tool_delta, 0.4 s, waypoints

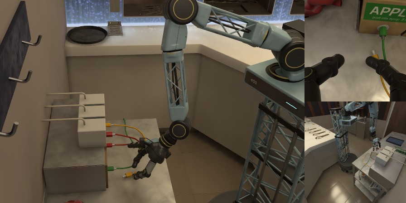R -22 1134 1142, -62 78 -9, -16 -1 99, 42, tips 0 -34 176, 30 125 157, 0 31 178, -30 125 157. Base. Camera 2105, 2 56 83, 100 -4 0

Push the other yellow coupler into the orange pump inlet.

R484522518502500499500t500500500i500501500m500500500r500501500 B500500500
